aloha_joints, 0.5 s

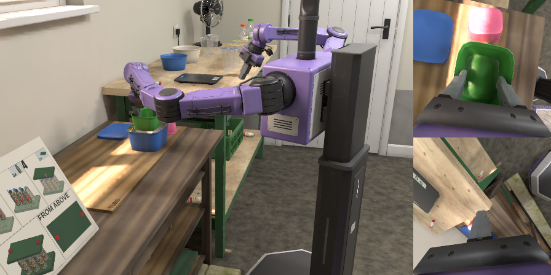R joints 152 75 49 134 -57 -91 3, 437 -250 983, 41 9 -91, -90 20 -39, 0. L joints 82 39 104 75 67 95 -66, 626 164 875, 12 -36 -92, -95 -31 0, 68. Torso joints 644. Base. Camera -513 1414 1411, 53 -77 -35, -83 -56 -1
[1.427, 0.677, 1.818, 1.309, 1.162, 1.652, -1.151, 0.73, 2.646, 1.316, 0.848, 2.332, -1.000, -1.582, 0.044, 0.00, 0.644, 0.000, 0.000, 0.000]

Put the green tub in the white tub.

[1.310, 0.670, 1.829, 1.295, 1.143, 1.546, -1.144, 0.77, 2.649, 1.317, 0.849, 2.332, -0.997, -1.585, 0.044, 0.00, 0.643, 0.000, 0.000, 0.000]
